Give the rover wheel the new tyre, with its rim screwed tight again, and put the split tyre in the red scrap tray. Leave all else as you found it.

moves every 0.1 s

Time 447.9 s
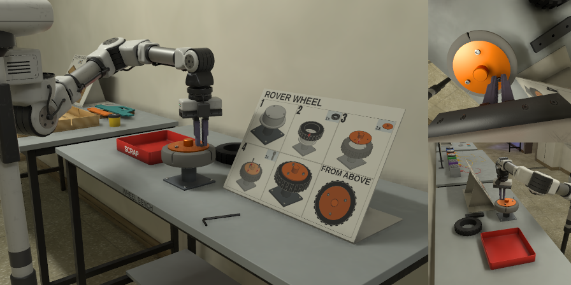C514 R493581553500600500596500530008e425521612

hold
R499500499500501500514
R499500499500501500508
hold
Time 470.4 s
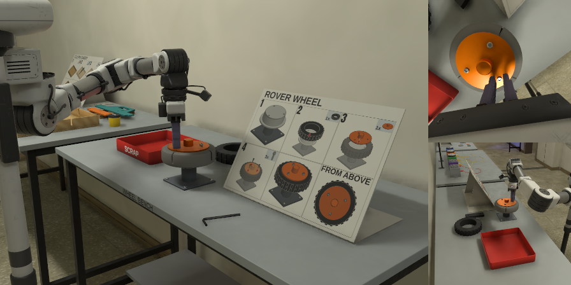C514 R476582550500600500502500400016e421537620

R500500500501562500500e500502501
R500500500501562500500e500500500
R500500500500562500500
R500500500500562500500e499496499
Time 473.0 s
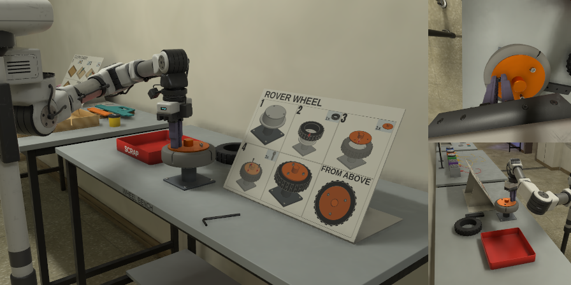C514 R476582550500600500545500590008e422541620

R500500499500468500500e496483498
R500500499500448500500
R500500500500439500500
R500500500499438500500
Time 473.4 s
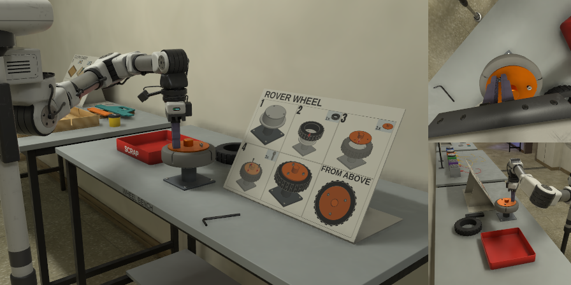C514 R476582550500600500484500599008e419533619

R500500500499438500500
R500500500499438500500
R500499500499438500500e497491498
R500500500500438500500e499495498
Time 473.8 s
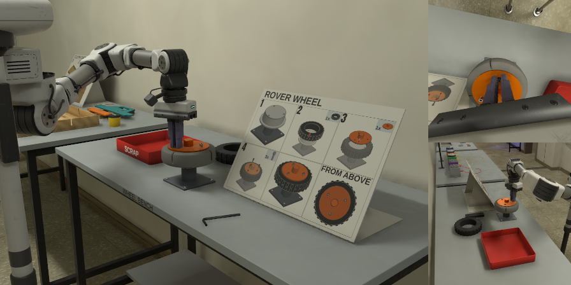C514 R476582550500600500408500538008e417525618

R500499500499438500500e500501500
R500500500499438500500e500501500
R500500500499438500500e501503501
R499500500500438500500e500499500
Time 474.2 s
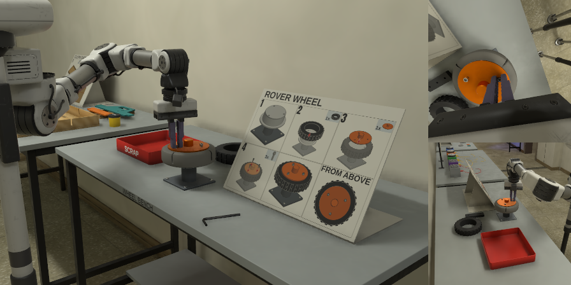C514 R476582550500600500408500462008e417525618

R499499500500438500500e500500500
R499500500499438500500e499498499
R499500500499438500500e499499500
R499500500499438500500e501503501
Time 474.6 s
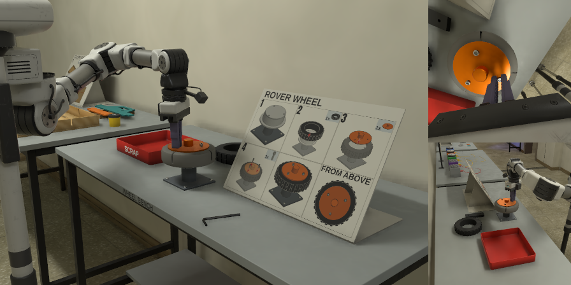C514 R476582550501600500484500401008e416525618

R499500500499439501500e501501500
R499500500499439501500e501500499
R499500499499438500500e499498499
R499499499500438500500e501503501
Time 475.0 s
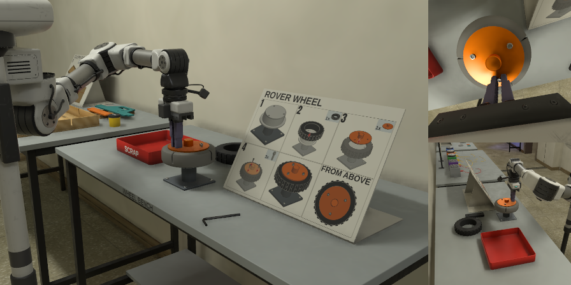C514 R476582550500600500558500418008e416525618

R499499499499438500500e500500500
R499499499499438500500e501503501
R499500499499438500500e499496499
R499500499499447500500
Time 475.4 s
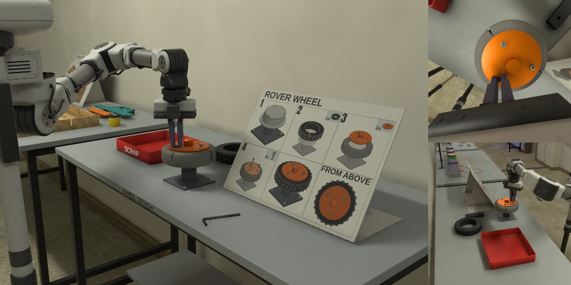C514 R476582550500600500600500505008e416525618

R499500499499470500500
hold
hold
R500500499500501501514
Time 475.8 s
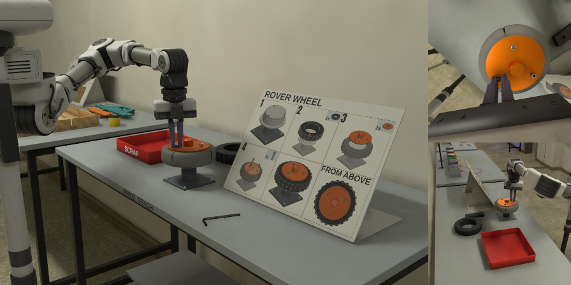C514 R476582550500600500598500521008e415522617

R500500499500501501508
hold
hold
R500500499500502500500
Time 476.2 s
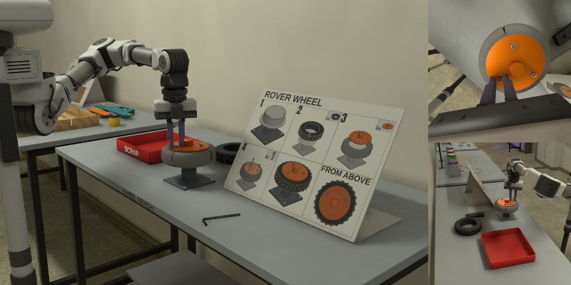C514 R476582550500600500598500521016e416521617

R500500500500520500500
R500500500500544500500e505520506
R500500501500558500500
R500500500500562500500
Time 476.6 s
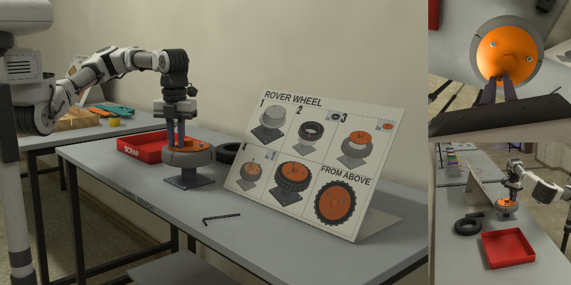C514 R476581550500600500591500459016e418528618

R500500500501562500500e509525504
R500500500501562500500
R500500500500562500500e504514502
R500500500500562500500e500503501
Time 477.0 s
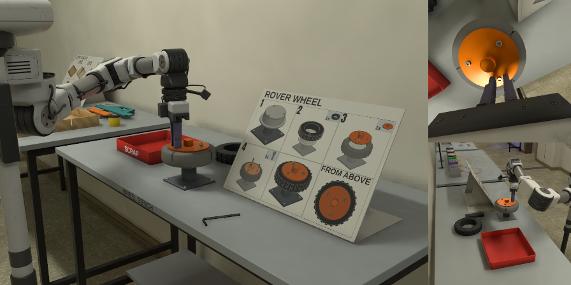C514 R476581550500600500524500403016e421537620

R500500500501562500500
R500500500501562500500e501501500
R500500500500562500500e501503500
R500500500500562500500e498496500
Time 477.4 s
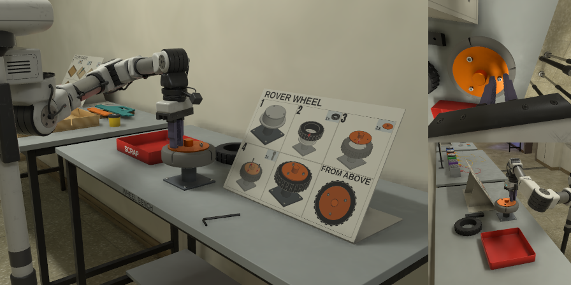C514 R476581550500600500439500421016e421538620

R500500500500562500500e500500500
R500500500501562500500e498494500
R500500500500562500500
R500500500501562500500e500500500
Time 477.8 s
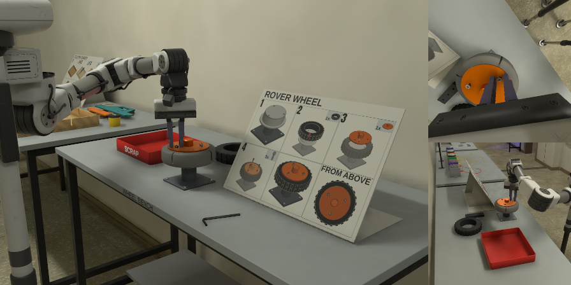C514 R476581550500600500400500498016e421537620

R500500500500562500500e499499500
R500500500501562500500e499497500
R500500500500562500500e500500500
R500500500501562500500e502504500
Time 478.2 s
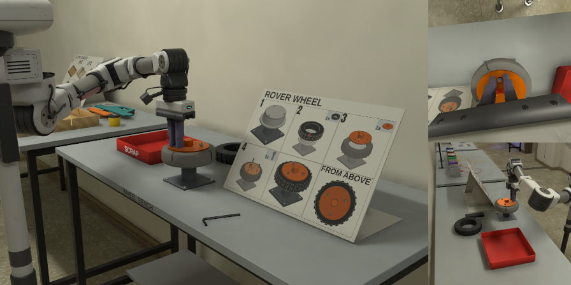C514 R476581550500600500436500577016e421537620

R500500500501562500500e500499500
R500500500500562500500e500501500
R500500500500562500500e498494499
R500500500501560500500
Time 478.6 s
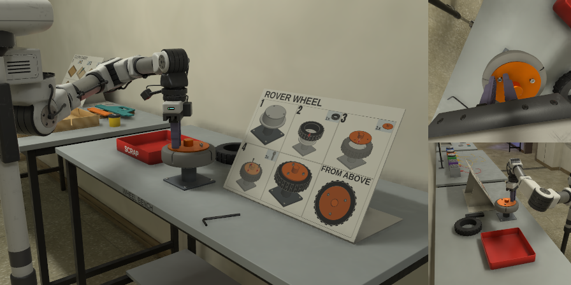C514 R476581550500600500520500598016e420537620

R500500500501542500500
R500500500500519500500
hold
R500500500
R500501500500499500484
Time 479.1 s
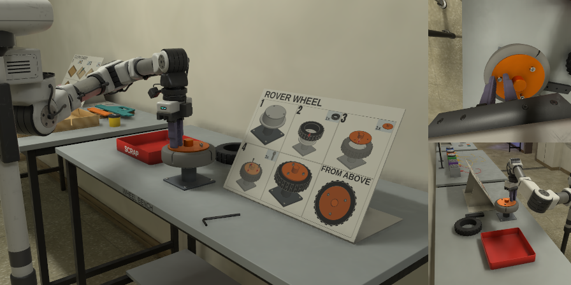C514 R476581550500600500546500589016e421539620

hold
hold
hold
hold
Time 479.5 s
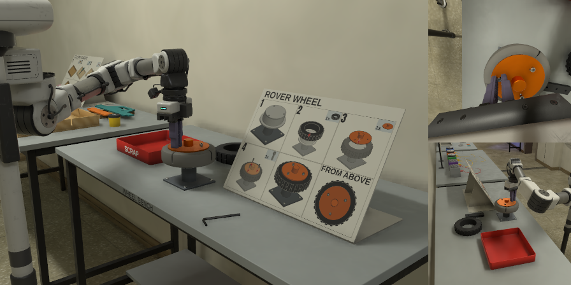C514 R476582550500600500545500589009e421539620

hold
R500500500500498500500
R500500500500480500500
R500500500500456500500e494481498
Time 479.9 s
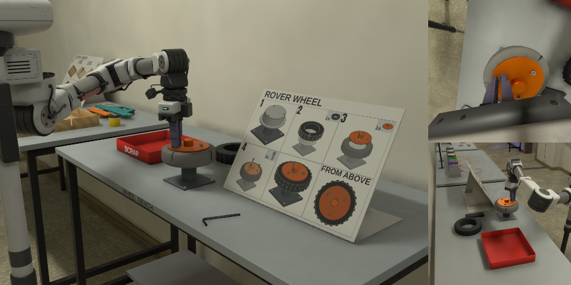C514 R476582550500600500527500596008e421538620

R500500499499442500500
R500500500499439500500
R500500500499439500500
R500500500499438500500
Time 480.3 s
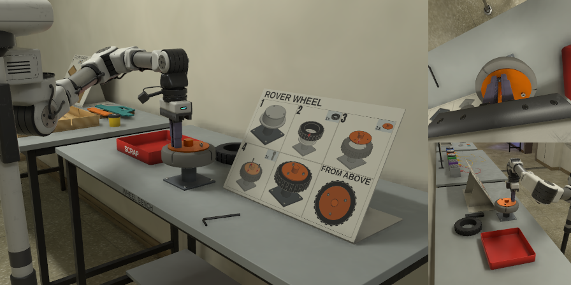C514 R476581550500600500443500582008e418528618

R500500500499438500500e497489497
R500500500500438500500e500497499
R500500500499438500500e501502500
R500500500499438500500e500500500
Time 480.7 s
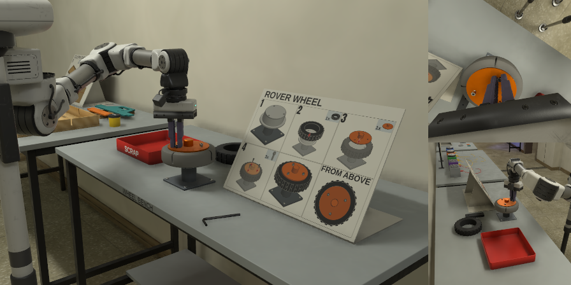C514 R476581550500600500400500506008e417525618

R500500500499438500500e500500500
R500500500500438500500e501503501
R499500500500438500500e500500500
R499500500499438500500e500501500
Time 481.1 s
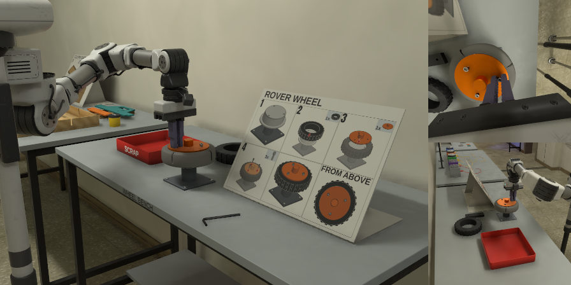C514 R476581550500600500433500426008e417525618

R499500500499438500500e498498500
R499500500499438500500e500503501
R499500500500438500500e500498499
R499500500499438501500e501501500
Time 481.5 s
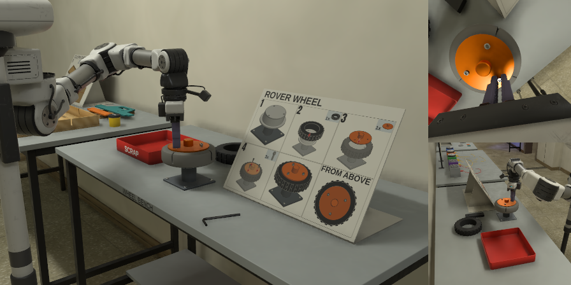C514 R476581550500600500516500401008e417525618

R499500499499438500500e499496499
R499500499499438500500e501502500
R499500499500438500500e501501500
R499500499499438501500e501502500
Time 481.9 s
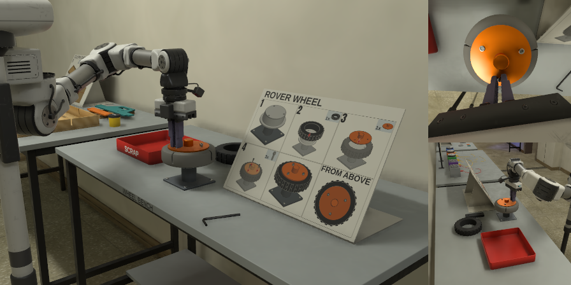C514 R476581550500600501588500452008e417525618

R499500499499438500500e498493498
R499500499499440500500
R499500499499458500500
R500500499499482501500
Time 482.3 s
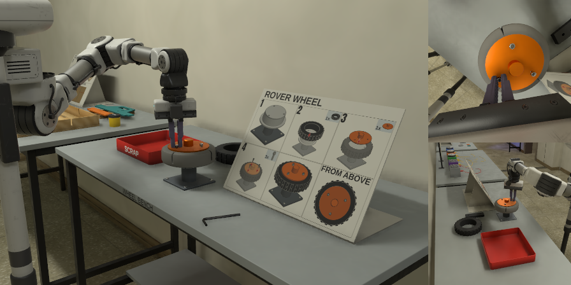C514 R476581550500600500598499518008e415520616

hold
R500500499500500500500
hold
hold
R500500499500501500514
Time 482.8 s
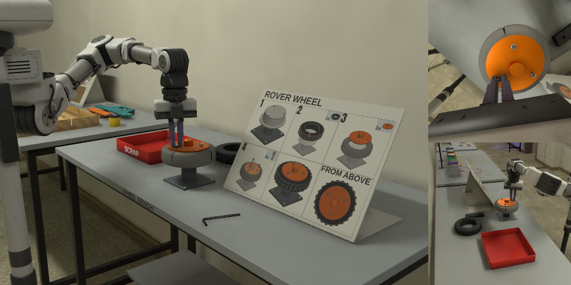C514 R476581550500600500598500521008e415519616

R500500499500501500507
hold
hold
R500500500499502500500
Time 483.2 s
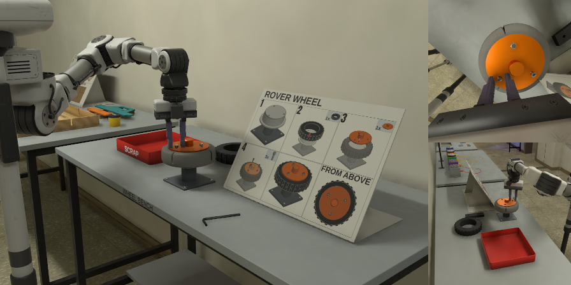C514 R476581550500600501598500521022e415519616

R500500500500520500500
R500500500500544500500
R500500500500558500500e508526507
R500500501500562500500
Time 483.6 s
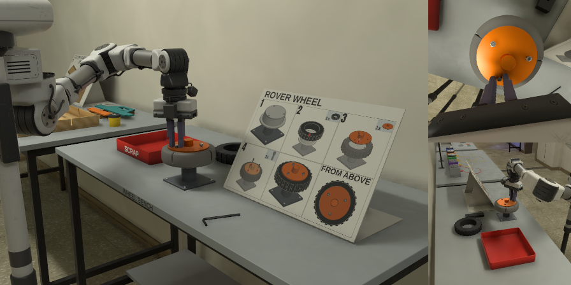C514 R476581550500600500595500469015e417526618

R500500500501562500500
R500500500501562500500e509525504
R500500500501562500500
R500500500500562500500e504511501
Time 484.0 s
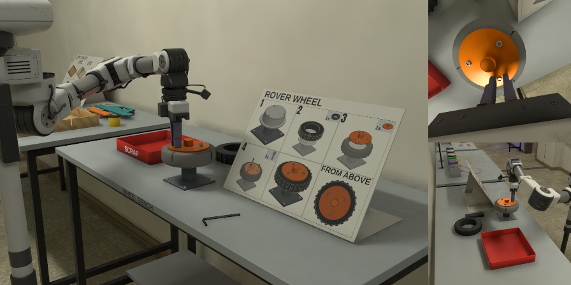C514 R476581550500600500524500403015e421536619

R500500500500562500500e501503500
R500500500501562500500e498497501
R500500500501562500500e500499500
R500500500500562500500e500501500
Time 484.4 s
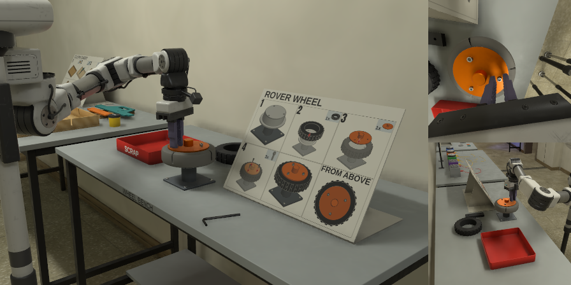C514 R476581550500600500439500421015e421536619

R500500500500562500500e499501501
R500500500500562500500
R500500500501562500500e500499500
R500501500501562500500
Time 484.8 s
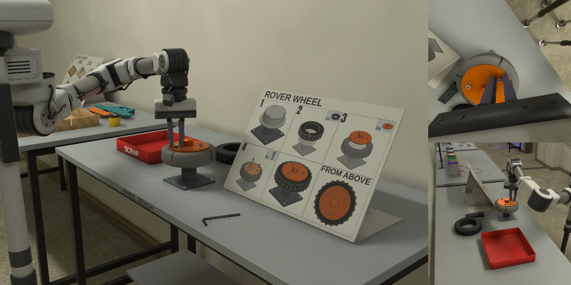C514 R476581550500600500401500487015e421538620

R500500500501562500500e498497501
R500500500500562500500e499499500
R500500501500562500500e497492499
R500500500500562500500
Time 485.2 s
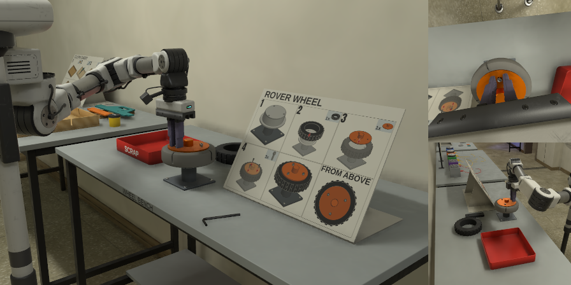C514 R476581550500600500436500577015e420537620

R500500500501562500500e501501500
R500500500501562500500e501499499
R500500500501562500500
R500500500500560500500
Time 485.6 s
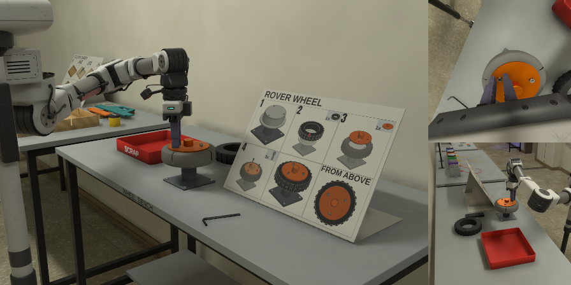C514 R476581550500600500520500598015e421538620

R500500500500542500500
R500500500500518500500
hold
hold
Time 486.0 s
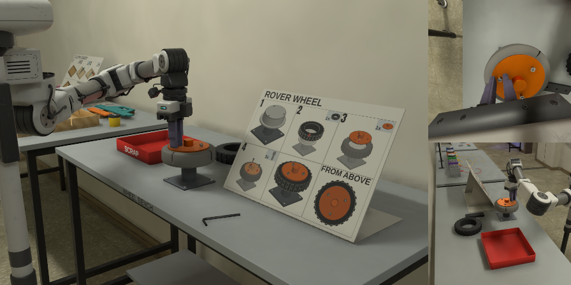C514 R476581550500600500545500589015e422542620

R500500500501500500484
hold
R500500500500500500500
hold
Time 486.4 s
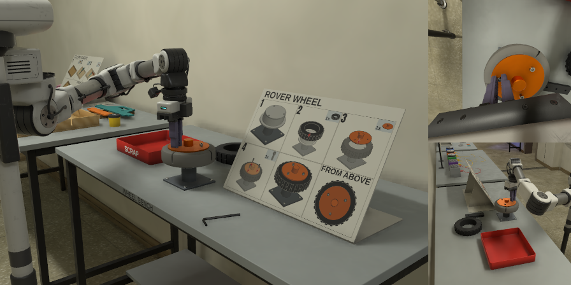C514 R476581550500600500546500589009e423542620

R500500500500498500500
R500500500500480500500
R500500499499456500500
R500500500499442500500
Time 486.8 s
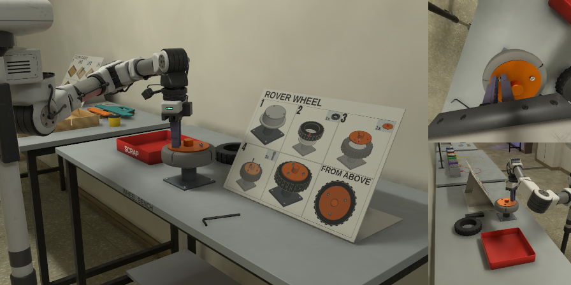C514 R476581550500600500506500600009e422539620

R500500500499439500500e491476498
R500500500500438500500
R500500500500438500500
R500500500499438500500
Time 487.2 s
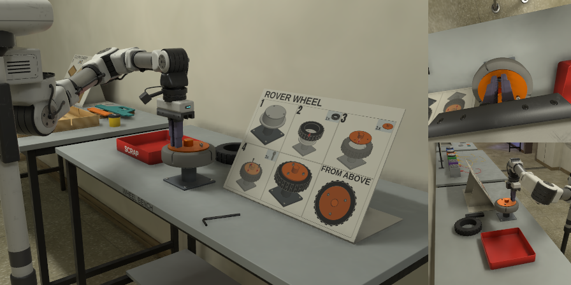C514 R476581550500600500426500567009e418529619

R500500500499438500500e495487497
R500500500500438500500e498493498
R500500500500438500500e502502500
R500500500499438500500e499498500
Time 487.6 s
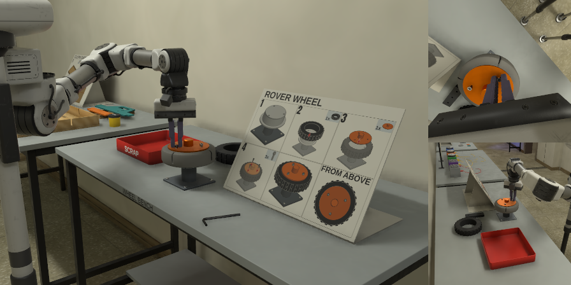C514 R476581550500600500401500484008e417525618

R500500500499438500500e500502501
R499500500500438500500e498496499
R499500500500438500500e500500500
R499500500499438500500e499499500
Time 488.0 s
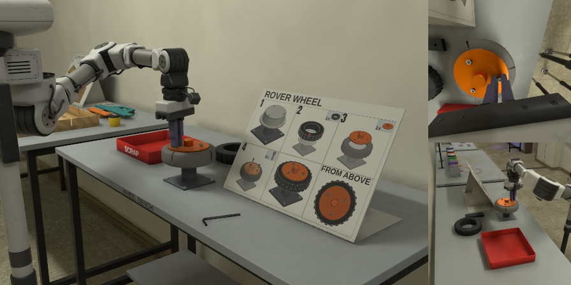C514 R476581550500600500442500419008e417525618

R499500500499438500500e501503501
R499500500500438500500e500498499
R499500500500438500500e501500499
R499500499499438500500e501504501
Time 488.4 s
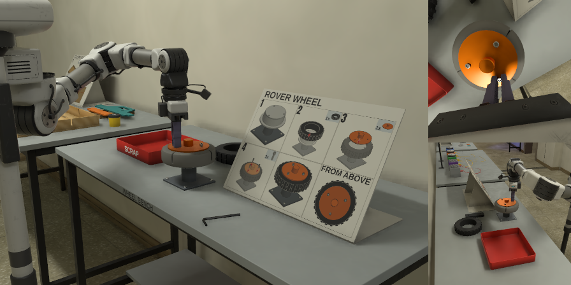C514 R476581550500600500528500404008e416524618

R499500499499438500500e500500500
R499500499499438500500e500499500
R499500499499438501500e500499500
R499500499499438501500e500500500
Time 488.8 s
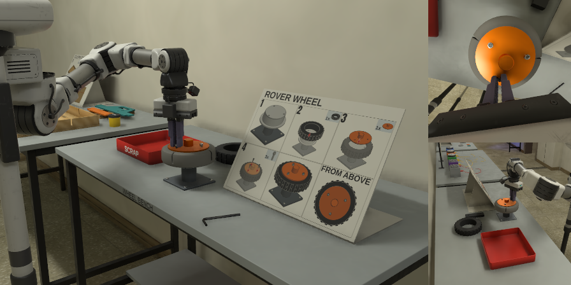C514 R476581550500600500596500473008e416524618

R499500499499440500500e499498499
R499500499499459500500
R500500499500482500500
hold
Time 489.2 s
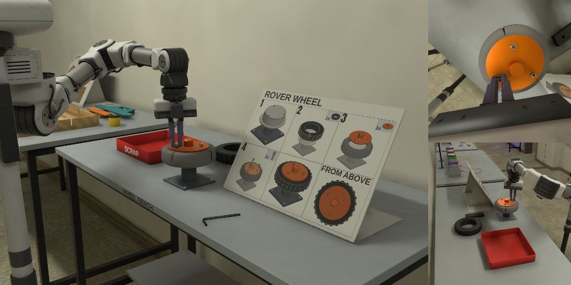C514 R476581550500600501598500521008e416523617

hold
R500500499499501500514
R500500499499501500507
hold
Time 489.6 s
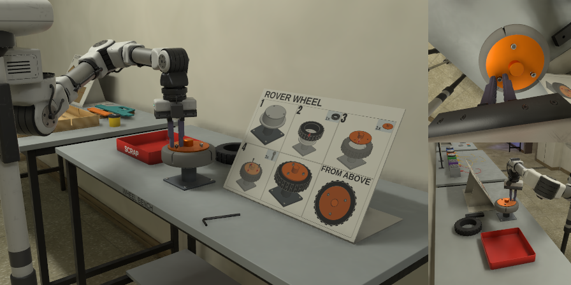C514 R476581550500600500598500521021e416523617

hold
hold
hold
R500500500500501500500
R500500500500519500500e504511503
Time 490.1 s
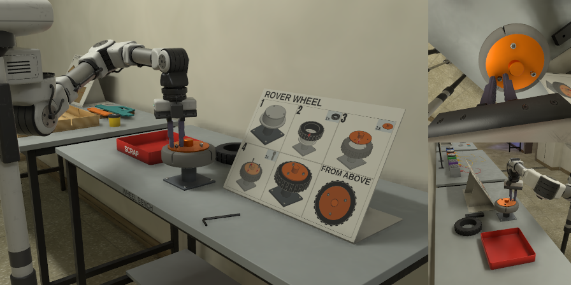C514 R476581550500600500598500521015e416523617

R500500500501542500500
R500500500501556500500
R500500500500559500500e508525504
R500500500500559500500
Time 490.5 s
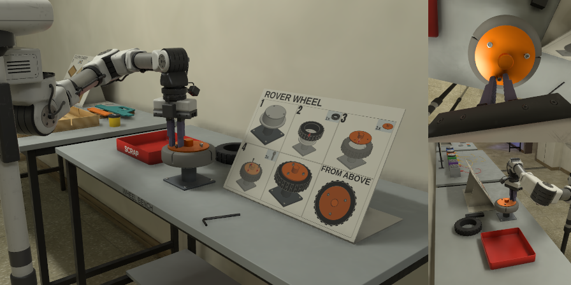C514 R476581550500600500587500452015e419532619

R500501501501559500500
R500500500501560500500e502505501
R500500500501560500500
R500500500500559500500e499498500
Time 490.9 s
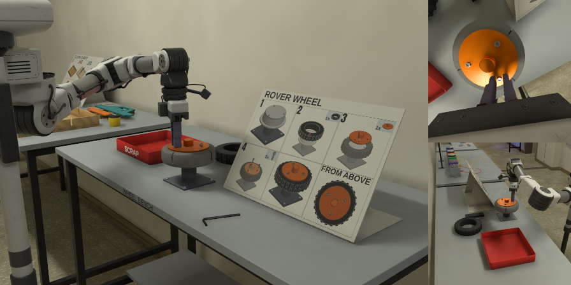C514 R476581550500600500520500402015e421537619

R500501500500559500500e499499500
R500500500501559500500e499497500
R500500500501560500500e500500500
R500500500500560500500e501503500
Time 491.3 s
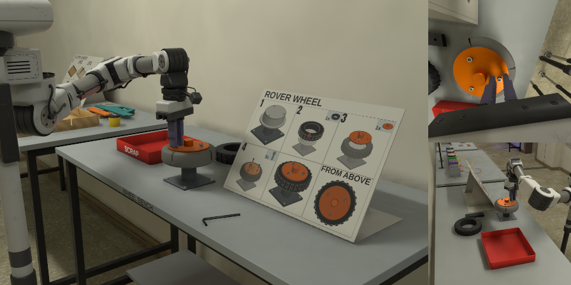C514 R476581550500600500448500415015e421536619

R500500500500559500500e499499500
R500500500500559500500
R500500500501560500500e499497500
R500500500501560500500
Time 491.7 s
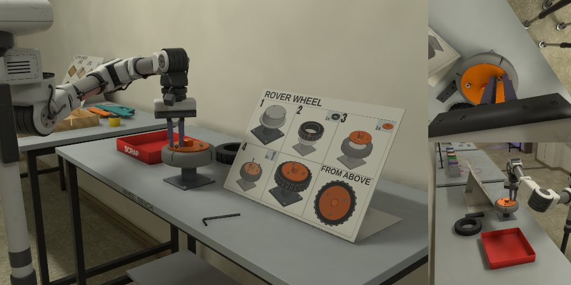C514 R476581550500600500400500495015e421537620

R500500500501559500500e499496500
R500500499500559500500e500498499
R500500500501559500500e500499500
R500500500501560500500e500500500
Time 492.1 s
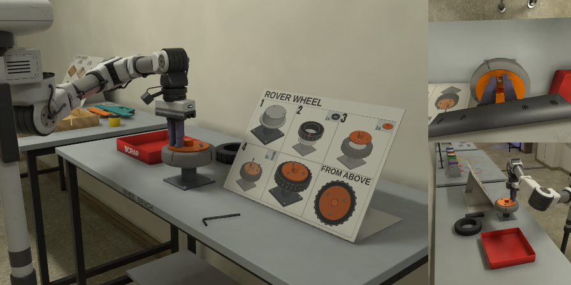C514 R476581550500600500431500572015e421536620

R500500500500560500500e501503500
R500500500500559500500e498497500
R500500500501557500500
R500500501501540500500
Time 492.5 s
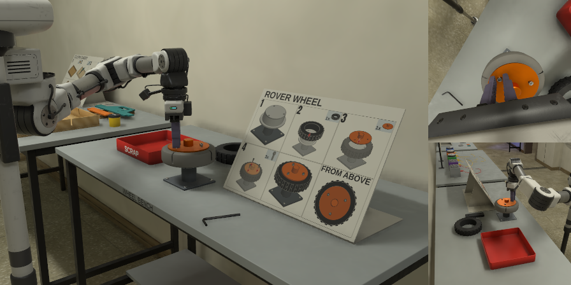C514 R476581550500600500499500600015e421537620

R500500500500518500500
hold
hold
R500500500500499500484
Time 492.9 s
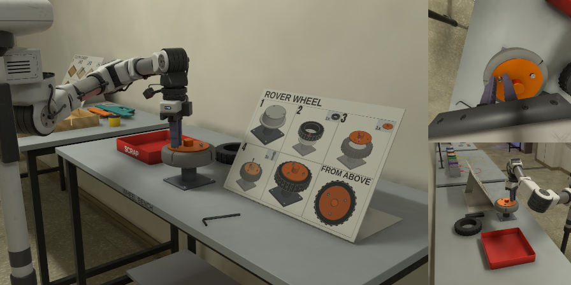C514 R476581550500600500525500597015e421538620

hold
hold
hold
hold
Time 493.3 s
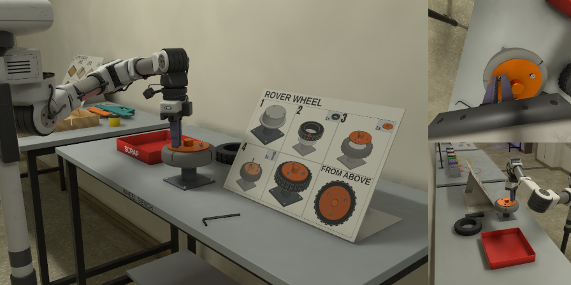C514 R476581550500600500524500597008e421538620

hold
R500500500500499500500
R500500500500482500500
R500500500500460500500
R500500500500446500500
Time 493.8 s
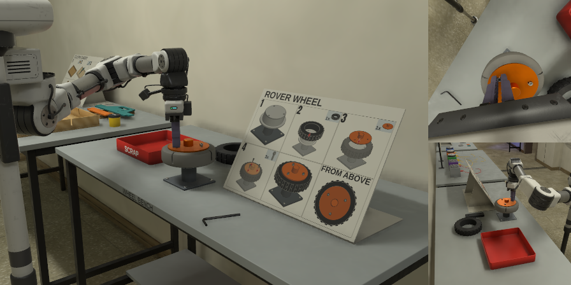C514 R476581550500600500497500600008e420535619

R500500500499443500500e492476496
R500500499499443500500
R500500500499444500500
R500500500499444500500e496490498
